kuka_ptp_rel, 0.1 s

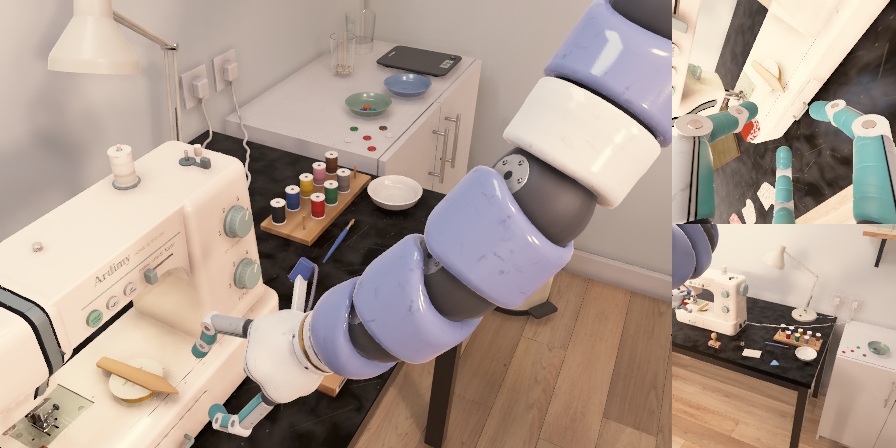R joints -5 35 -35 -14 -59 -13 -59, 781 294 175, 74 3 -67, -67 -3 -74, 59, tips 0 -38 147, 33 19 147, -32 19 147. Torso joints 671. Camera 461 634 699, 39 -72 -58, -88 -48 0

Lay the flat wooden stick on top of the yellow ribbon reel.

END
